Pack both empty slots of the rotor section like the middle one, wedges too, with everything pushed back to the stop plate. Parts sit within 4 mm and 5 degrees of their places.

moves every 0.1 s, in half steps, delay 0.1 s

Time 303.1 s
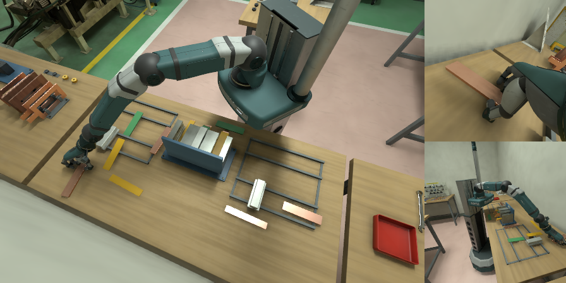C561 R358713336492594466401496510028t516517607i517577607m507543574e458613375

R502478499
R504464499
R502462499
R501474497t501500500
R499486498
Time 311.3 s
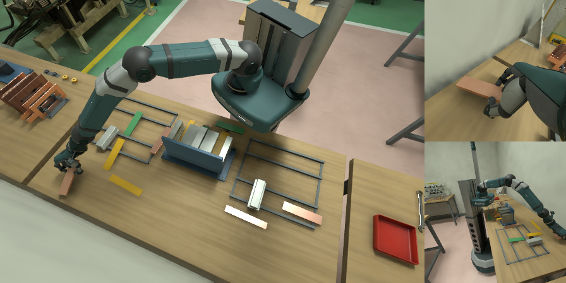C561 R357703327493591458402502520018t517523607i517568608m507544566e455601368

hold
hold
R526488489500496500500m500501499
R550478479500494500500
R577466470499492503500
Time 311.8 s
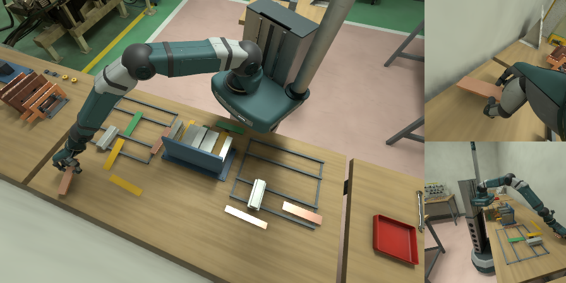C561 R358701327494591459402502519018t517523607i517568608m507544563e455598368

R593460469498492501500
R601458469498490501500
R604458470498490501500
R604458472498490501500
R606456476499490498500
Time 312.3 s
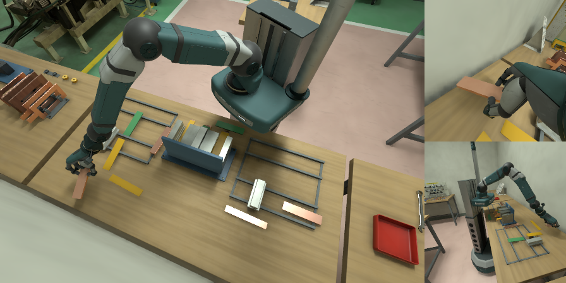C561 R381692320495590457401500512018t517523607i517568608m506545563e465578365

R606456477499488498500
R608458481498488501500
R609458485498490501500
R608456489497490499500
R607454492499490498500
